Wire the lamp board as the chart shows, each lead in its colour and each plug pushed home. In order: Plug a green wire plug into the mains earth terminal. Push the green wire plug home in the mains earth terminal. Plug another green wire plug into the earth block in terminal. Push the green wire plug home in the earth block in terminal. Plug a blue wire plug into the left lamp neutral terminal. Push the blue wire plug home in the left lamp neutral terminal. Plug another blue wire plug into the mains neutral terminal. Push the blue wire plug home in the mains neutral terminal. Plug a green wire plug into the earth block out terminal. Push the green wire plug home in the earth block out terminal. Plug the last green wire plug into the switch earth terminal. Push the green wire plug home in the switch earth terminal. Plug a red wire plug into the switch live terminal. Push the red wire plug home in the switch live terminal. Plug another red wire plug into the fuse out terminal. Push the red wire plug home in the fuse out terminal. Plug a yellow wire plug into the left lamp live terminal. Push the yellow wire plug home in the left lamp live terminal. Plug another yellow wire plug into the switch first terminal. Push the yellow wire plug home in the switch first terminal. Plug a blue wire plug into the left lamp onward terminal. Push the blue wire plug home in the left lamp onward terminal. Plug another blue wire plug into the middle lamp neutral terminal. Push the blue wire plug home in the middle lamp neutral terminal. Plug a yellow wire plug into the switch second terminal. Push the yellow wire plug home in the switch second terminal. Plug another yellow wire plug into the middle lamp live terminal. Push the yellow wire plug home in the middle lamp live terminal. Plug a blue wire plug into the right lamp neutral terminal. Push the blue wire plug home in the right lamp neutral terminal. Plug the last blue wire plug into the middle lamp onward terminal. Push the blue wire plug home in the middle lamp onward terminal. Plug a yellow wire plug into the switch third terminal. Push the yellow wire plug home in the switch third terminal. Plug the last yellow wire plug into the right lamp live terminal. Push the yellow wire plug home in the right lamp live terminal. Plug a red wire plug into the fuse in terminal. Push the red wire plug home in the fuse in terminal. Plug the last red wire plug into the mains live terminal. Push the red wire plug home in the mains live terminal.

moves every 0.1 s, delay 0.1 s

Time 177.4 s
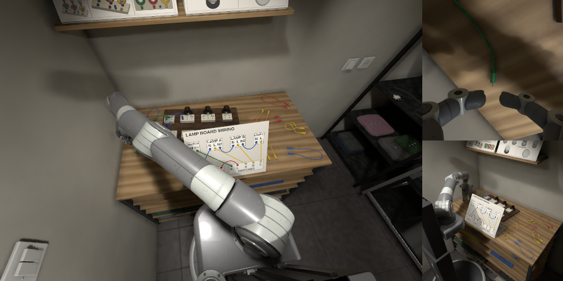C555 R388704382494598481594499465018t500478658i530622659m500520660r470622659e457609325 E491555

hold
hold
R500511499
R501522498501499500500
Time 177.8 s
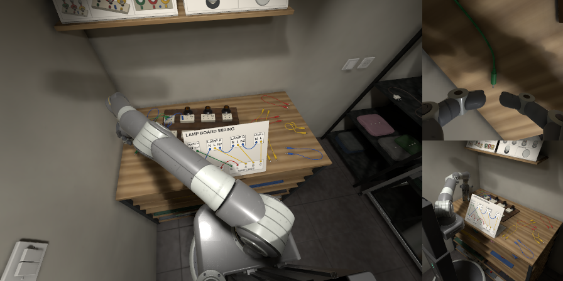C555 R388706382493598482594500465018t500478658i530622659m500520660r470622659e457610325 E491555

R501527499
R500525498500499500500
R500521500
R500517501
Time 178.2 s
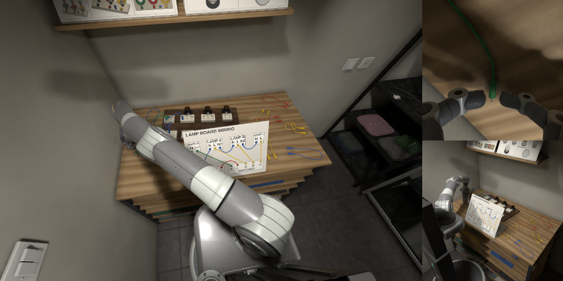C555 R389716382494598482594500467018t500478658i530622659m500520660r470622659e457616326 E491555

R500509500
R500503500i500502498
Ri500502498
hold
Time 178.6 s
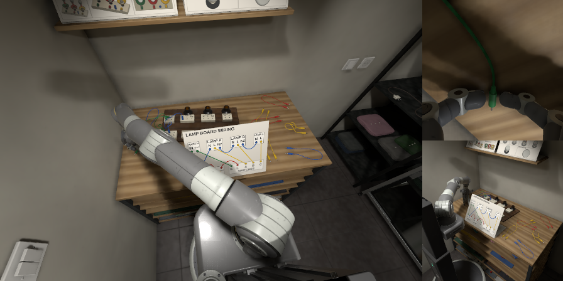C555 R389719382494598482594500467018t500478658i530623659m500520660r470622659e457620327 E491555

Rt500504501m500496500r500503498
Rt500505501m500495500
Rt500505500m500495500
Rt500504500m500495500
R500500500t500504500m500495500
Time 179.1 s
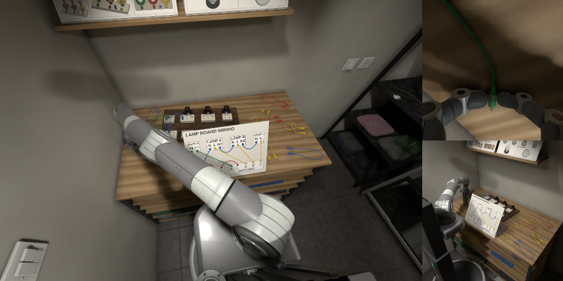C555 R389719382494598482594499467010t500482658i530623659m500516660r470624657e457621327 E491555

Rm500495500
Rt500501498i500501499m500496497r500500501
Rt500501497i500499500m500495496r500496503
Rt500503497i500498501m500494496r500494505
